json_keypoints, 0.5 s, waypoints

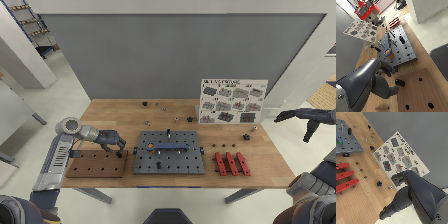R 430 -540 1094, 0 0 -100, 90 43 0, 96, tips 15 -12 123, 21 106 124, 4 106 125, -13 107 122, -28 104 102. L 412 263 948, 0 0 -100, -25 97 0, 34, tips 15 -22 124, 24 -72 126, 6 -71 125, -10 -40 66, -21 -39 59. Base. Head 0 46. Camera 114 -1 1531, 70 0 -72, 0 -100 0
{"right": {"points": [430.6, -540.3, 1213.9, 378.1, -565.2, 1094.0, 482.7, -515.1, 1093.9], "thumb": [15.0, -12.0, 123.1], "index": [21.1, 105.7, 124.2], "middle": [4.0, 106.2, 125.3], "ring": [-12.5, 106.7, 121.6], "little": [-28.1, 104.4, 102.2]}, "left": {"points": [412.8, 263.5, 1068.1, 405.3, 289.7, 948.1, 419.0, 237.2, 948.1], "thumb": [14.6, -22.2, 124.2], "index": [23.6, -71.7, 125.7], "middle": [5.9, -71.1, 124.9], "ring": [-9.9, -40.3, 66.1], "little": [-21.0, -38.9, 59.4]}, "base": [0.0, 0.0, 0.000], "head": [-0.003, 0.798]}

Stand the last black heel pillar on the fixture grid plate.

{"right": {"points": [430.7, -540.4, 1213.9, 378.2, -565.2, 1093.9, 482.8, -515.2, 1093.8], "thumb": [14.9, -11.9, 123.1], "index": [21.1, 105.6, 124.3], "middle": [3.9, 106.2, 125.3], "ring": [-12.6, 106.7, 121.6], "little": [-28.2, 104.3, 102.2]}, "left": {"points": [412.4, 262.0, 1035.4, 405.1, 288.2, 915.4, 418.8, 235.7, 915.4], "thumb": [14.6, -22.3, 124.2], "index": [23.6, -71.8, 125.7], "middle": [5.8, -70.5, 124.8], "ring": [-9.9, -40.4, 66.2], "little": [-21.6, -38.9, 59.3]}}
